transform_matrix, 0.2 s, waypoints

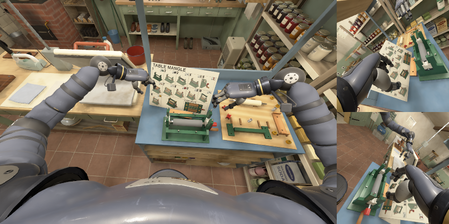R 428 -209 312, 2 26 -97, 8 96 26, 40, tips 15 19 124, 24 75 125, 6 75 125, -10 40 66, -21 39 60. L 525 132 288, 9 -24 -97, -33 91 -26, 35, tips 15 -12 125, 15 -81 126, 6 -43 74, -10 -40 66, -21 -39 60. Base. Camera 119 4 747, 52 3 -85, 6 -100 0
right matrix: -0.996 0.084 0.021 0.428 0.087 0.962 0.259 -0.209 0.001 0.260 -0.966 0.312; gripper: 0.040; thumb: 0.015 0.019 0.124; index: 0.024 0.075 0.125; middle: 0.006 0.075 0.125; ring: -0.010 0.040 0.066; little: -0.021 0.039 0.060
left matrix: -0.941 -0.326 0.086 0.525 -0.337 0.909 -0.244 0.132 0.001 -0.258 -0.966 0.288; gripper: 0.035; thumb: 0.015 -0.012 0.125; index: 0.015 -0.081 0.126; middle: 0.006 -0.043 0.074; ring: -0.010 -0.040 0.066; little: -0.021 -0.039 0.060
base: 0.000 0.000 0.000

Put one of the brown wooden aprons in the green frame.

right matrix: -0.996 0.084 0.021 0.428 0.086 0.962 0.258 -0.207 0.001 0.259 -0.966 0.313
left matrix: -0.941 -0.326 0.087 0.526 -0.338 0.909 -0.244 0.132 0.000 -0.260 -0.966 0.288; gripper: 0.036; thumb: 0.016 -0.013 0.125; index: 0.015 -0.082 0.126; middle: 0.006 -0.044 0.074; ring: -0.010 -0.040 0.065; little: -0.020 -0.039 0.060
base: 0.000 0.000 -0.155
